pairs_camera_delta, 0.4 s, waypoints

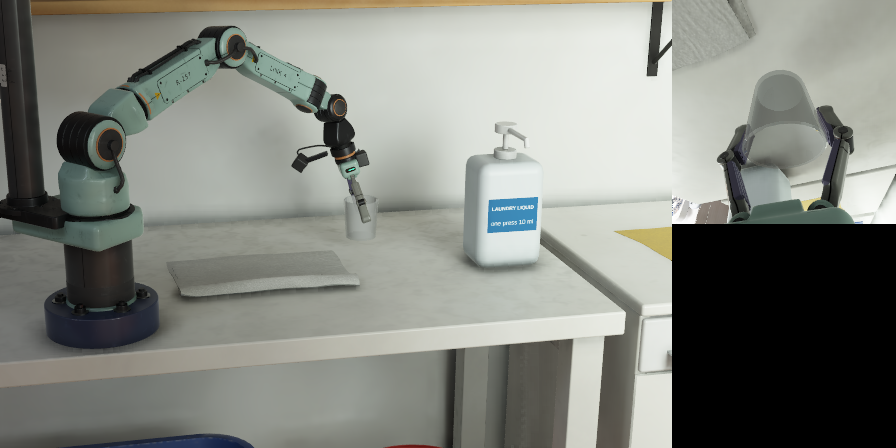R 48 -24 2051, 29 90 32, -14 -29 95, 62. Camera 1510, 0 -96 -29

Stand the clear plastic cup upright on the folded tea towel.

position x=-128 y=+12 z=-87 rotation rx=-0.1 ry=+18.9 rz=+6.1 grip=-4
